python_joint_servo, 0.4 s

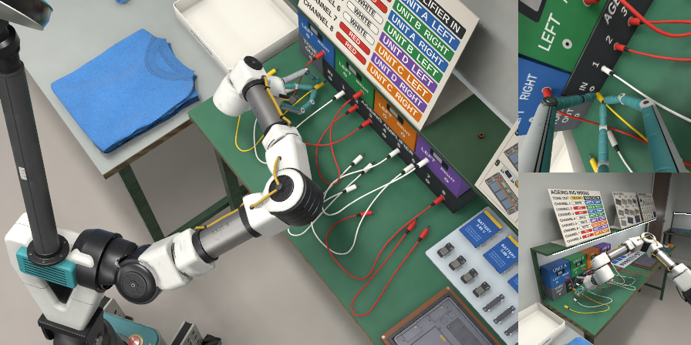R joints -24 129 47 105 -116 73 89, 754 -387 32, 62 -44 -64, -53 37 -77, 13, tips 0 -25 200, 7 1 196, -7 0 196. Torso joints 120. Base. Camera -341 -785 1829, 41 22 -89, 33 -94 -9
arm.servo_j([-0.423, 2.248, 0.819, 1.830, -2.027, 1.271, 1.549])
arm.gripper.move(0.013)
arm.move_thumb(0.000, -0.025, 0.200)
arm.move_index(0.007, 0.001, 0.196)
arm.move_middle(-0.007, 0.000, 0.196)
torso.move(0.120)
base.move(0.000, 0.000, 0.000)

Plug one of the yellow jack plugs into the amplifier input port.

arm.servo_j([-0.438, 2.262, 0.809, 1.826, -2.082, 1.264, 1.591])
arm.gripper.move(0.012)
arm.move_index(-0.006, 0.000, 0.192)
arm.move_middle(0.006, 0.000, 0.192)
